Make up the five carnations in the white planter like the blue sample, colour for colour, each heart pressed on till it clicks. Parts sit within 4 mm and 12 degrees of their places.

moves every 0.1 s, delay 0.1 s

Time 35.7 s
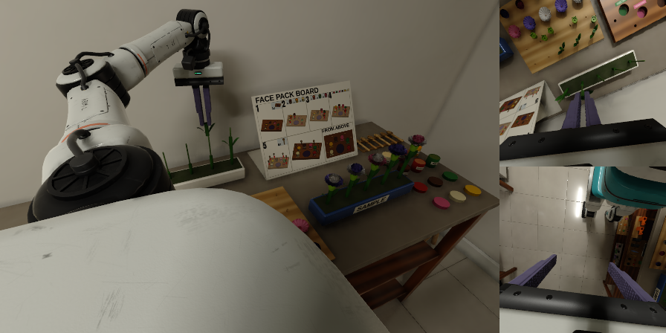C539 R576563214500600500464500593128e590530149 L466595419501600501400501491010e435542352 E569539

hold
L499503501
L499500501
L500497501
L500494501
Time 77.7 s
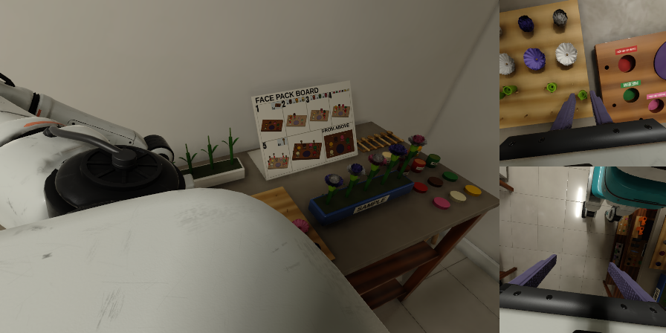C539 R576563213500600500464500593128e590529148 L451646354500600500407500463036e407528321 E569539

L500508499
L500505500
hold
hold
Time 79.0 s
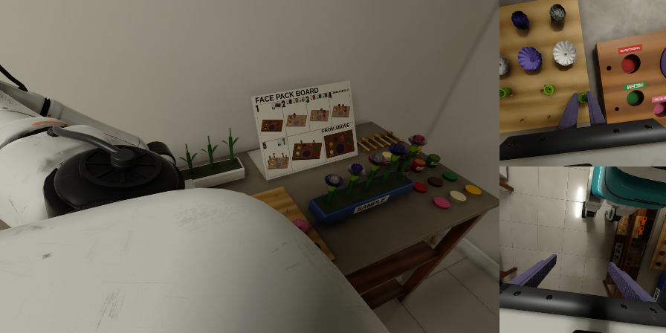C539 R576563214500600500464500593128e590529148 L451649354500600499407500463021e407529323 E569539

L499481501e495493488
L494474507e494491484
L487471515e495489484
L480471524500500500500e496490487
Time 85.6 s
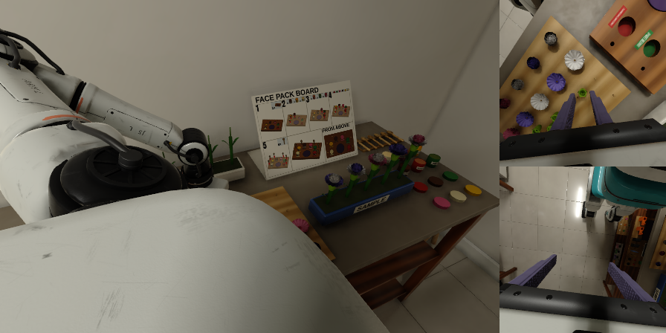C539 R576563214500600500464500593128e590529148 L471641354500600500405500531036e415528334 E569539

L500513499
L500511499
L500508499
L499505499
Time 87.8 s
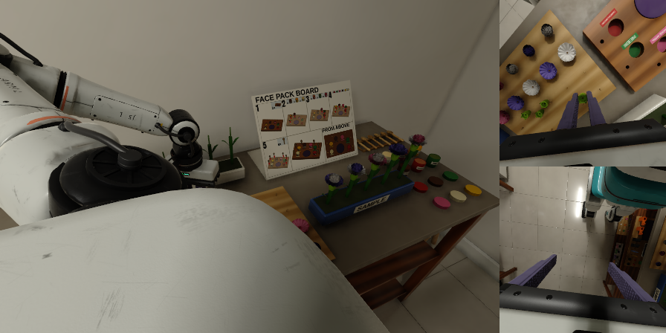C539 R576563214500600500464500593128e590529148 L462631366500600500401500515021e410525326 E569539

L475474534500488500500
L475475535500487500500
L474474534500487501500
L475473534501487501500
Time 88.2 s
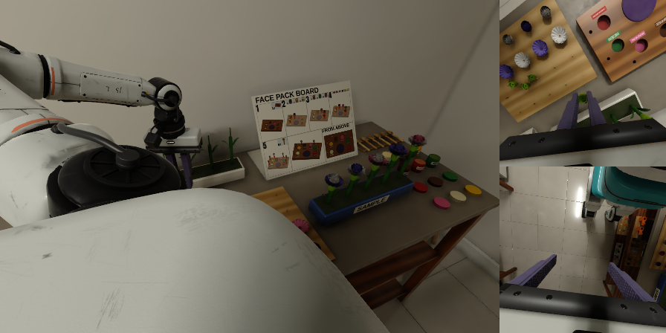C539 R576563214500600500464500593128e590529148 L453621379501600499400501498021e410524325 E569539

L476473534501487501500
L476474534500488500500e506503510
L476474535500488500500
L477476534501488501500
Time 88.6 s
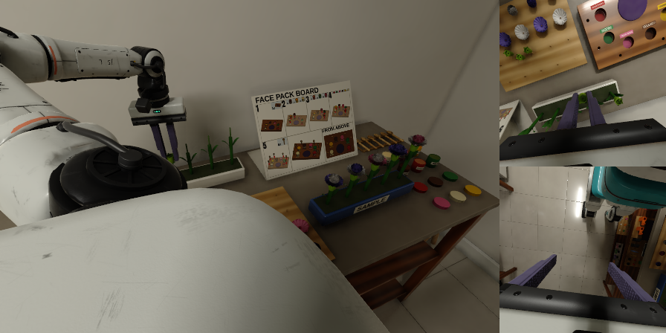C539 R576563214500600500464500593128e590529148 L440607396501600499403501476021e413524329 E569539

L482490525501490501500
L488505516501494501500
L493513508
L498513502
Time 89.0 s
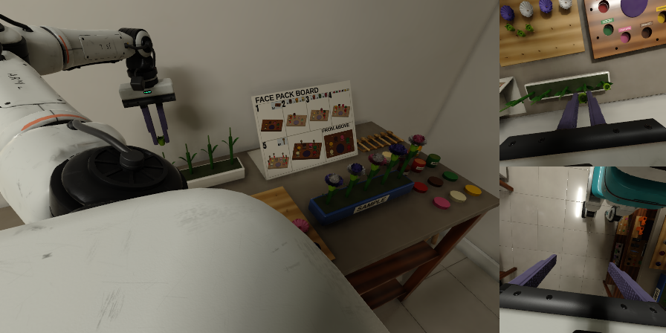C539 R576563213500600500464500593128e590529148 L433604406500600500407500464021e416525334 E569539

L500508500
hold
hold
hold
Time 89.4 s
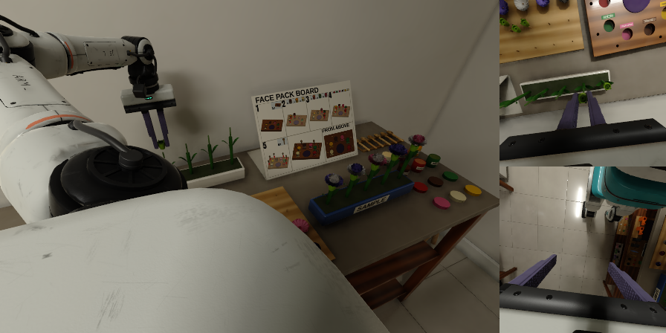C539 R576563214500600500464500593128e590529148 L433607406500600500407500464021e416526334 E569539

L499502499
L498506498
L499507499
L499507499
L499508499
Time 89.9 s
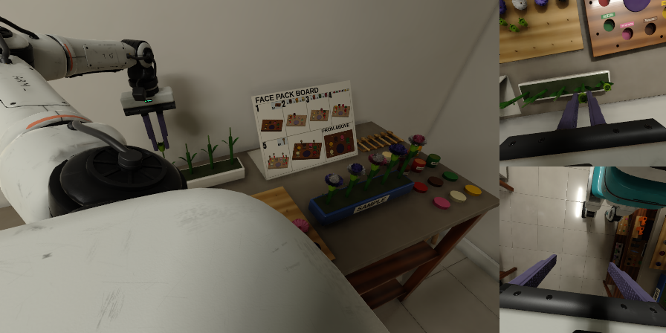C539 R576563214500600500464500593128e590529148 L433609405500600500407500464021e416526334 E569539

L500508499
L500505499
hold
hold
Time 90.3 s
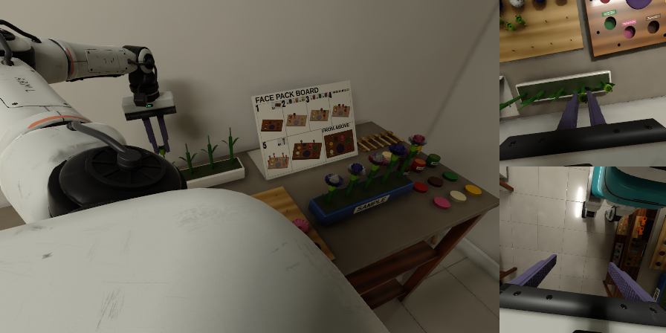C539 R576563213500600500464500593128e590529148 L432612405500600501407500464021e416527334 E569539

hold
L499509499
L499518499
L499518499499499500500
L499514499499499500515
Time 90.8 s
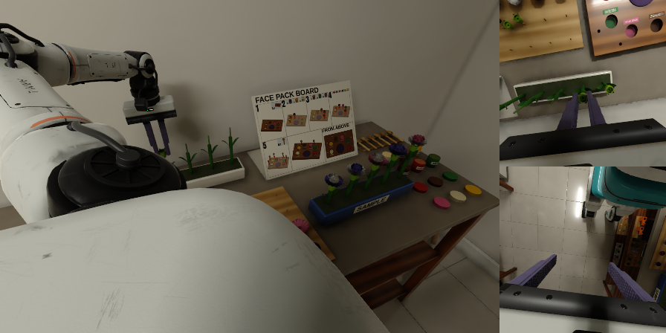C539 R576563213500600500464500593128e590529148 L432617405500600501407501464021e416529335 E569539

L499507499499500501510
hold
hold
L500500500500500500500
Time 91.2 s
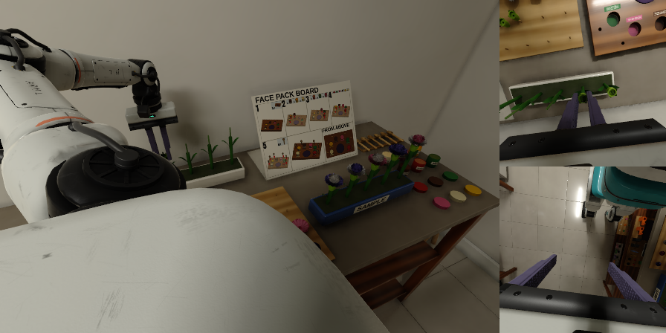C539 R576563214500600500464500593128e590529148 L432620405500600500407500464036e417529335 E569539

hold
hold
L500500500
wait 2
L500487500e497499496
L501475498500499500500e495495493
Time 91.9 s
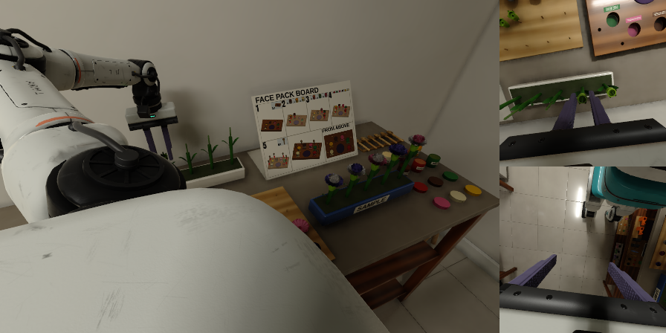C539 R576563213500600500464500593128e590529148 L432619405500600500407500464031e416529335 E569539

L510473492500495500500
L522477486500490500500
L530489481500486500500
L534501478499484500505
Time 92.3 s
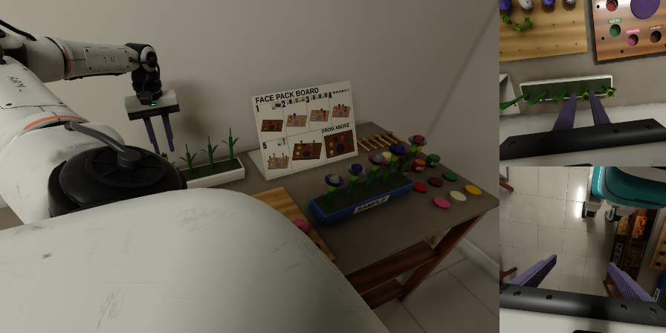C539 R576563214500600500464500593128e590529148 L437609402500600500410500457031e415525332 E569539

L536509477499483499500
L536513478500483499500
L536514477500483500500e503499503
L537515476500483499500e505501506
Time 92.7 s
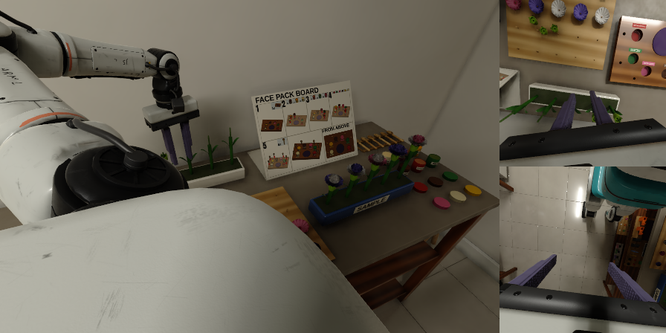C539 R576563214500600500464500593128e590529148 L453612392500600500424500435036e415522331 E569539

L537516475500483499500e506500507
L536517475499483499500e509502511
L536517476499483499500e511503513
L535518477500483500500e513505515
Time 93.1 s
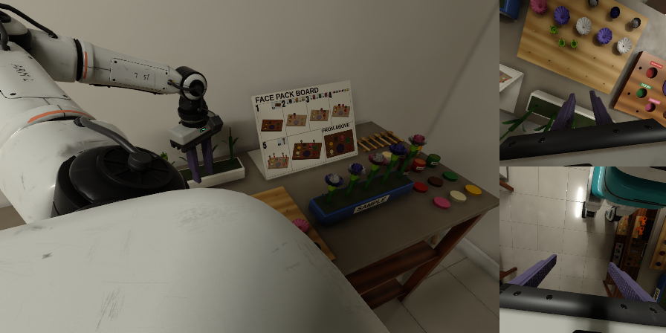C539 R576563214500600500464500593128e590529148 L471620380500600500446500416036e419522336 E569539

L535517477500483500500e515508517
L536516477500483499500e517510518
L536517477500483499500e517512518
L535519477500483500500
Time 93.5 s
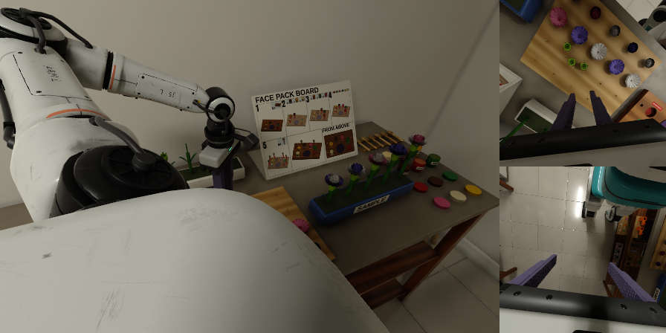C539 R576563214500600500464500593128e590529148 L487628369500600500469500405036e427526344 E569539

L527522482500487500500
L517524488500491499500
L508520494
L502514498
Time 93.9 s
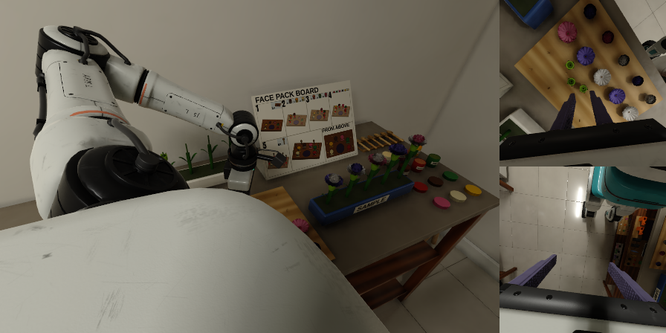C539 R576563214500600500464500593128e590529148 L497636363500600500486500401036e433531350 E569539

L500507500500500500500
L500502501
hold
hold
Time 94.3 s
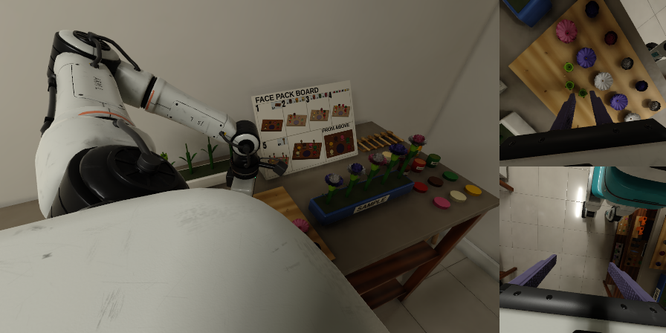C539 R576563214500600500464500593128e590529148 L497640362500600500487500401036e435532351 E569539

L500507499
L500514499
L500516500
L500513501
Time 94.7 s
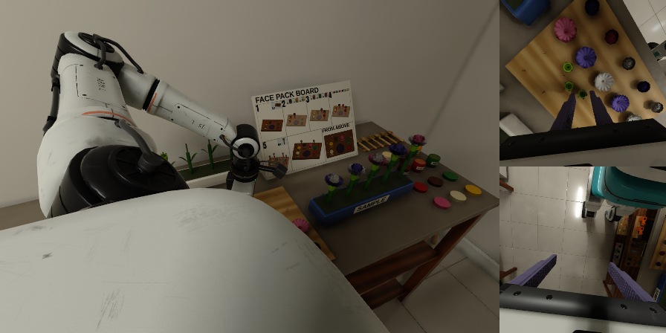C539 R576563214500600500464500593128e590529148 L497644362500600500487500401036e437534352 E569539

L500510501
L500508500
L500505500
hold
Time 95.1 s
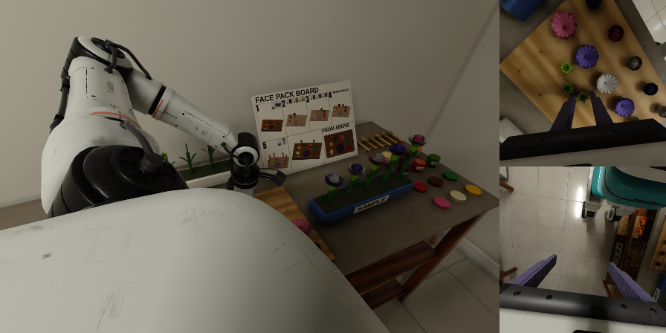C539 R576563214500600500464500593128e590529148 L497648362500600500487500401036e439535353 E569539

hold
L500499500500500500464
hold
L500500500
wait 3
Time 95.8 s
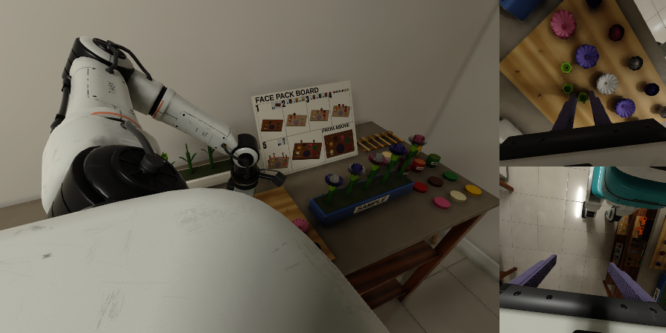C539 R576563214500600500464500593128e590529148 L497648362500600500487500401021e439535353 E569539

hold
hold
L500491500
L499481501
L494475507500504500500
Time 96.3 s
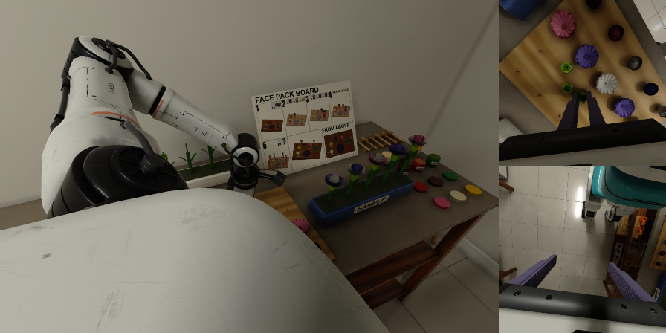C539 R576563213500600500464500593128e590529148 L497646362500600500487500401020e437533352 E569539

L488473514499509500500
L480472521499513500500e479488485
L474472526500516500500
L473473527500517500500
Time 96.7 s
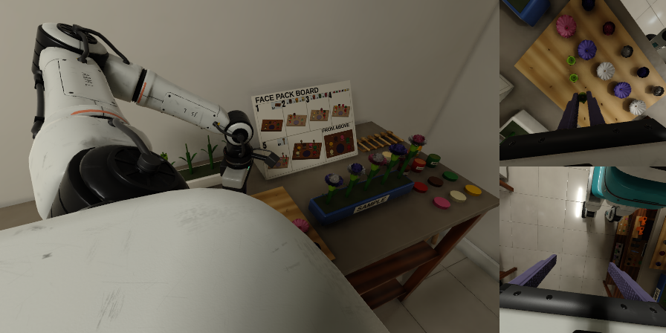C539 R576563214500600500464500593128e590529148 L491634370501600500471500404020e428528346 E569539

L474473528500517501500
L474474528500517501500
L474474528500517500500
L472474528500518500500
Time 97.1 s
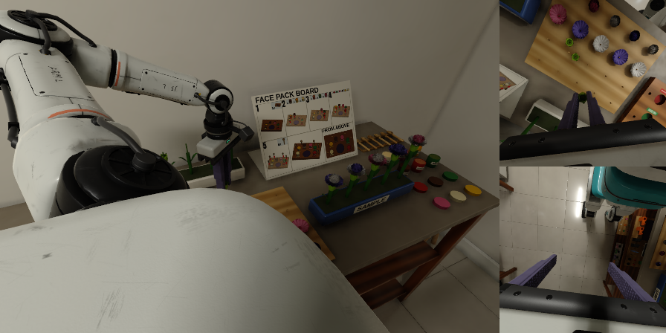C539 R576563214500600500464500593128e590529148 L480623380500600500450500413020e424524341 E569539

L471473528500518500500
L472474529500517501500e495502496
L474474530501517501500e498504499
L474476529501518501500e500504501
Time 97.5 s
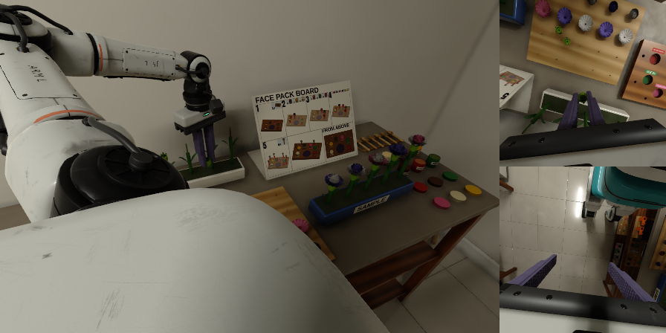C539 R576563214500600500464500593128e590529148 L468611393501600499429500429020e421524338 E569539

L473477528500518501500e503503504
L474478528500517500500
L476482527501516500500
L481495521501513501500
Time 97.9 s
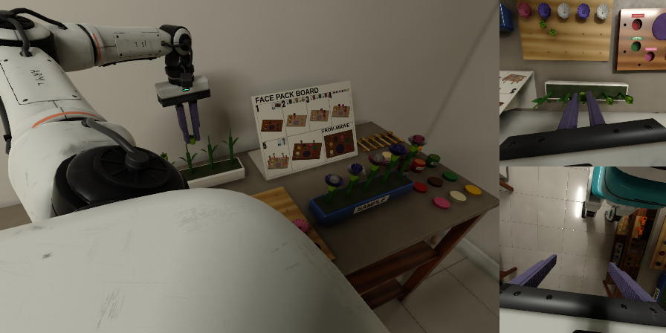C539 R576563214500600500464500593128e590529148 L456600406501600499413500451020e422525340 E569539

L486508513500509501500
L493514507
L498513502
L499508500
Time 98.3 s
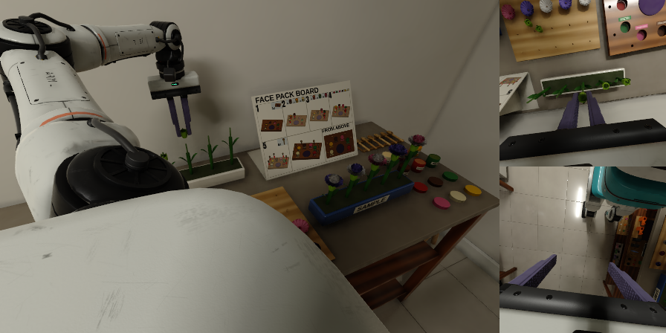C539 R576563213500600500464500593128e590529148 L450602412500600499407500463020e425527343 E569539

L500503500501500500500
hold
hold
L499502500
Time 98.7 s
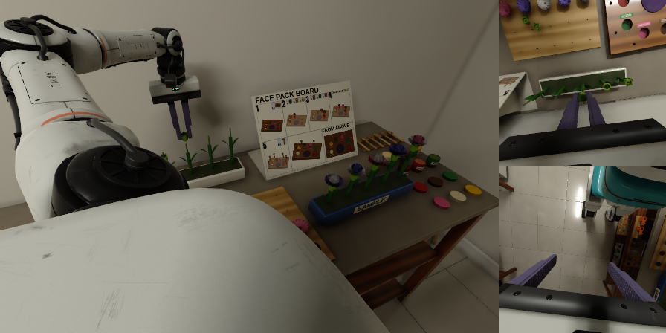C539 R576563213500600500464500593128e590529148 L450604412500600500407500464020e424527342 E569539

L499505500
L500507501
L500508501
L500508500
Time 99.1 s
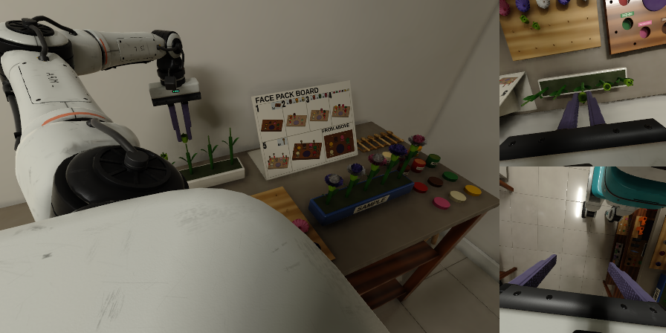C539 R576563214500600500464500593128e590529148 L449606413500600500407500463020e424528343 E569539

L500508500
hold
hold
hold
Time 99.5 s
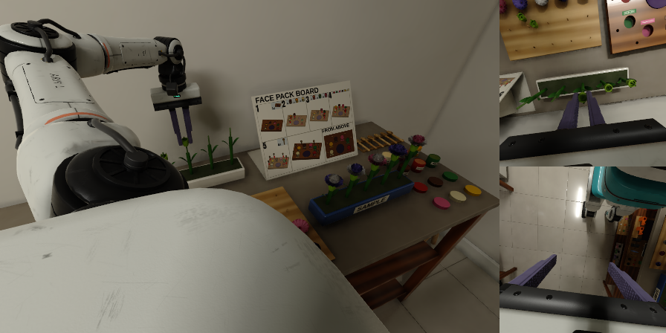C539 R576563214500600500464500593128e590529148 L449609413500600500407500464020e425528343 E569539

L500509500
L500518500
L500518500
L500513500500500500514
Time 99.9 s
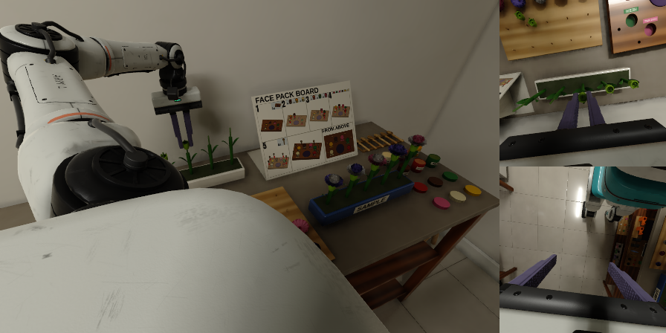C539 R576563214500600500464500593128e590529148 L449614413500600500407500463020e425529344 E569539

L500507500500500500511
L500502500
hold
hold
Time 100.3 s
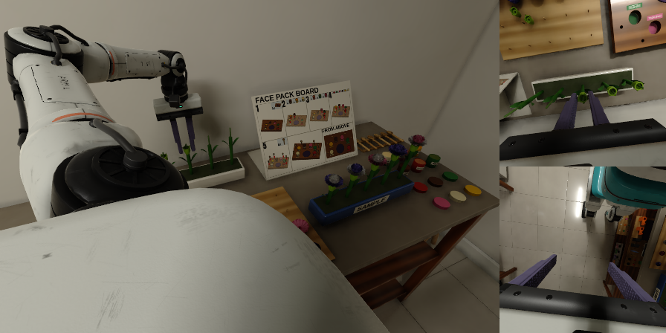C539 R576563214500600500464500593128e590529148 L449616413500600500407500463034e426530344 E569539

hold
hold
hold
L500488499
L502475498e495497495
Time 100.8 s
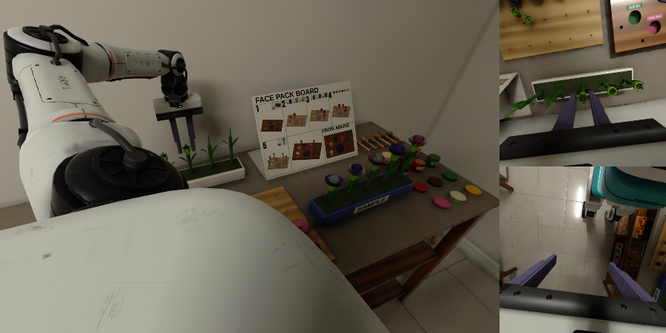C539 R576563213500600500464500593128e590529148 L449614412500600500407500463031e425529343 E569539

L511472491500496500500
L522477484500492500500
L529491477500489501500
L534505472499487500506
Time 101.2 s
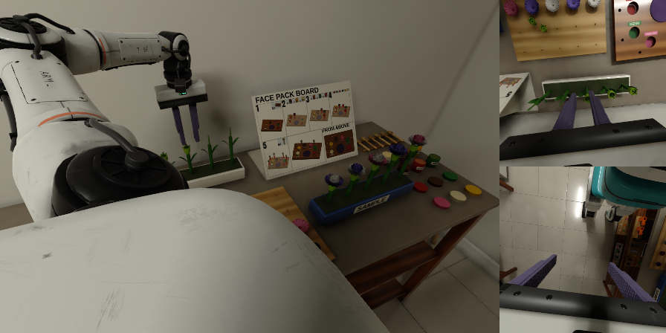C539 R576563214500600500464500593128e590529148 L458605406500600501411500454031e423526341 E569539

L537514471499487499500
L536519472500487499500
L535522472500487500500e504505505
L535522472499487500500
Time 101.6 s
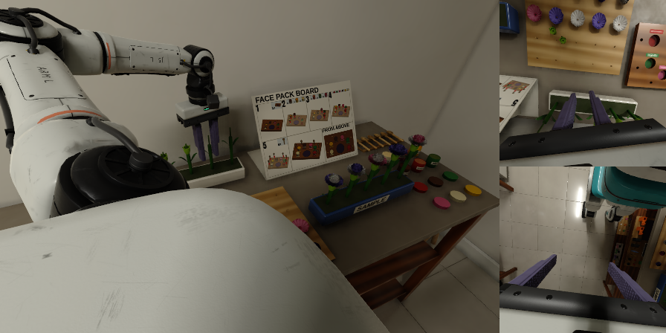C539 R576563214500600500464500593128e590529148 L474613393499600501423500437037e423525341 E569539

L535522473499487499500
L534522473500487499500
L535521473500487499500
L535521474500487500500
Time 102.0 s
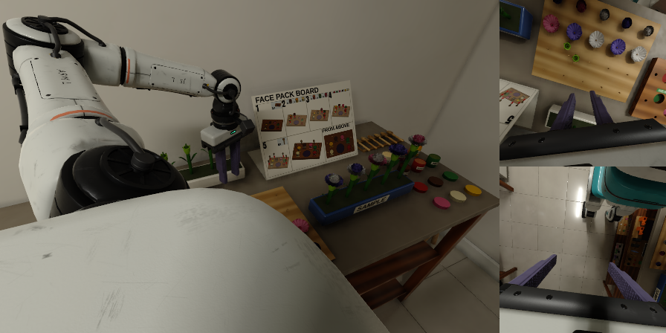C539 R576563214500600500464500593128e590529148 L489623381500600500437500423037e429528346 E569539

L535522474500488500500
L535523474500488499500
L527524480500490499500
L517525486499494500500
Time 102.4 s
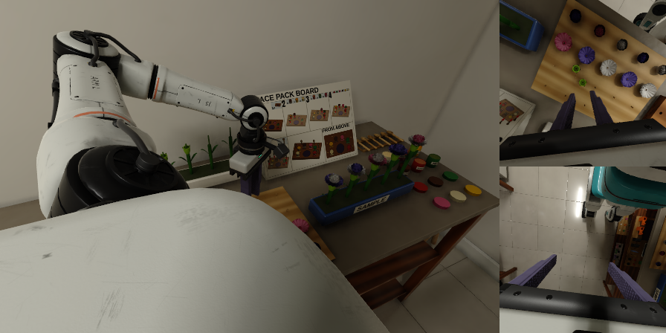C539 R576563214500600500464500593128e590529148 L503632371500600500450500414037e436532351 E569539

L508521493
L501515499
L499508500
hold
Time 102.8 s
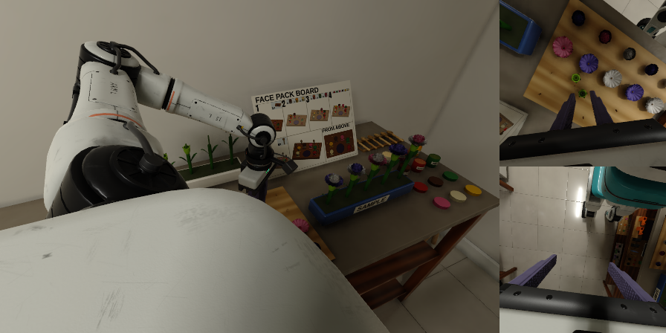C539 R576563214500600500464500593128e590529148 L505640368500600499453499412037e441537354 E569539

hold
L499507502
L498514503
L499515501
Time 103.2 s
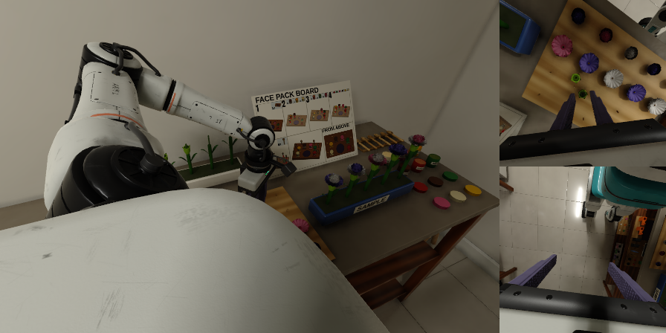C539 R576563214500600500464500593128e590529148 L505643369500600500453499412037e442538355 E569539

L500513500
L500510500
L500508500
L500505499
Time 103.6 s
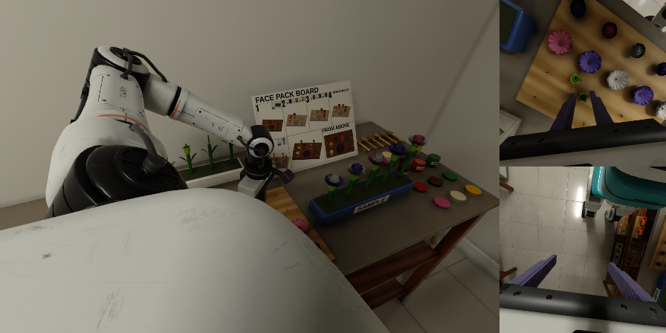C539 R576563214500600500464500593128e590529148 L505648369500600499453499412037e444539356 E569539

hold
L500500500
L500500500500500500464
hold
hold
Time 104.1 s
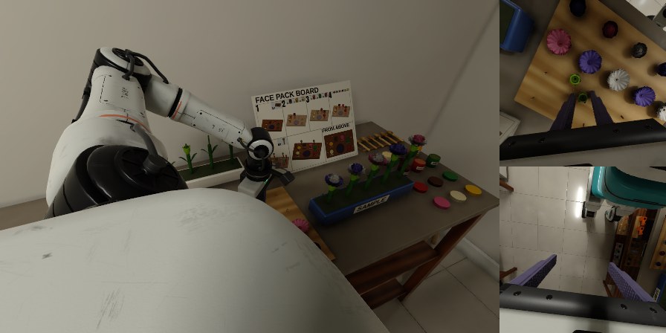C539 R576563214500600500464500593128e590529148 L505648369500600500453499412030e444539356 E569539

hold
hold
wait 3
L500491500
L499481501
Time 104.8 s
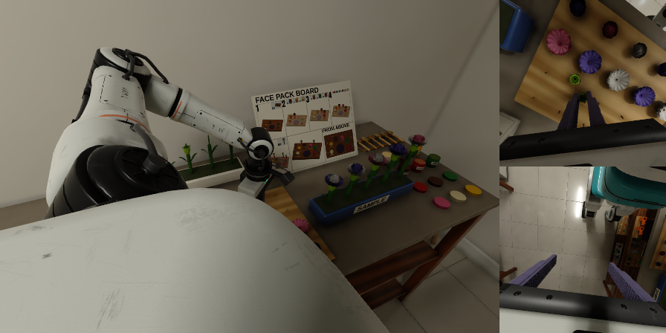C539 R576563214500600500464500593128e590529148 L505648369500600499453499412020e444539356 E569539

L494473507500502500500
L489469515500506500500
L483467522500509500500e480489489
L477467527500511500500e480491488
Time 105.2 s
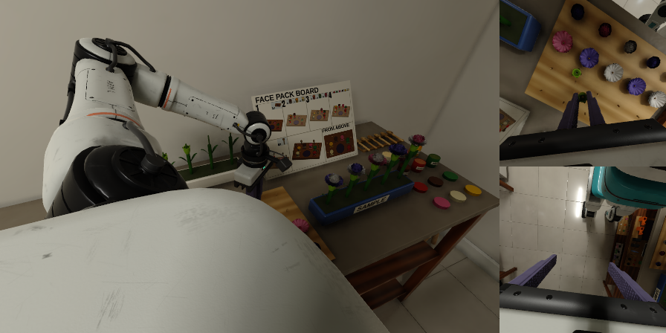C539 R576563214500600500464500593128e590529148 L502635374500600500447500415020e437533352 E569539

L476467530500513500500e484489489
L476468530500513500500e488491491
L476468531500513501500
L475466532500513501500
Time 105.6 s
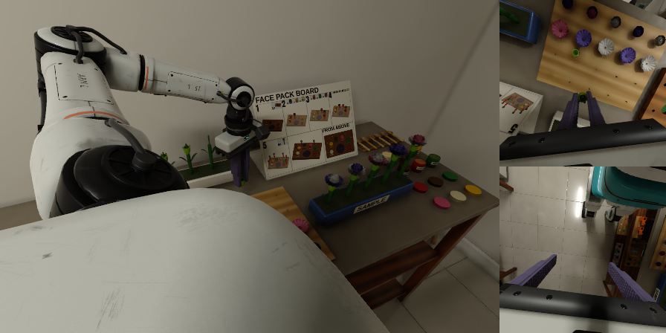C539 R576563214500600500464500593128e590529148 L492623385501600500434500425020e431530348 E569539

L475466532500513500500
L477467531501513500500
L476468532501513501500
L474469533500513501500
